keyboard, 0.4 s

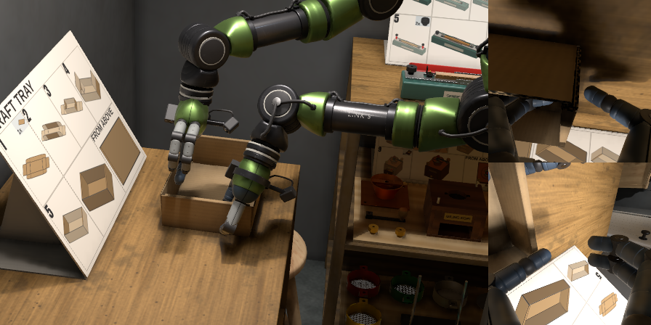R -75 709 1214, -14 62 -77, 3 -78 -63, 41, tips 0 -30 130, 12 28 131, -12 28 131. L 10 805 1220, -34 93 12, -15 8 -99, 33, tips 0 25 130, 12 -24 131, -12 -24 131. Camera 1642, 3 48 87, 100 -6 0

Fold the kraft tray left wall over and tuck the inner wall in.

R> d24 r21 w65 i8 q2 z33 thumb 0 -15 14 index 0 14 13 middle 0 14 13 L> a1 r13 k1 l7 z42 thumb 0 18 16 index 0 -20 16 middle 0 -19 16
